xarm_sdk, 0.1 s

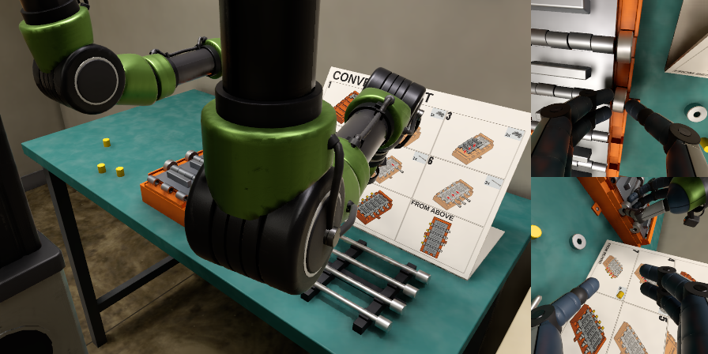R 465 -25 982, 43 71 -56, 45 37 81, 46, tips 0 -32 145, 12 31 146, -12 31 146. L 490 184 924, 0 12 -99, -1 -99 -12, 13, tips 0 15 145, 12 -15 146, -12 -16 146. Base. Camera -155 -415 1379, 65 57 -50, 66 -75 0
right.set_servo_cartesian([464.9, -24.7, 982.4, 124.5, -9.1, 142.7])
right.set_gripper_position(309)
right.move_thumb(0.0, -31.9, 145.0)
right.move_index(11.5, 30.9, 146.4)
right.move_middle(-11.5, 31.2, 146.5)
left.set_servo_cartesian([489.6, 183.8, 923.7, -173.2, 0.1, -0.5])
left.set_gripper_position(90)
left.move_thumb(0.0, 15.3, 145.0)
left.move_index(11.5, -14.9, 146.3)
left.move_middle(-11.5, -15.5, 146.1)
base.move(0.0, 0.0, 0.0)

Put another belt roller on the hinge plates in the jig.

right.set_servo_cartesian([462.2, 4.5, 959.4, 141.5, -0.4, 159.9])
right.set_gripper_position(312)
right.move_index(11.5, 30.3, 146.4)
right.move_middle(-11.5, 31.7, 146.5)
left.set_servo_cartesian([491.0, 186.6, 946.0, -173.2, -0.5, 0.0])
left.set_gripper_position(133)
left.move_thumb(0.0, 19.2, 145.0)
left.move_index(11.5, -18.4, 146.4)
left.move_middle(-11.5, -17.6, 146.1)
base.move(0.0, 0.2, 0.0)
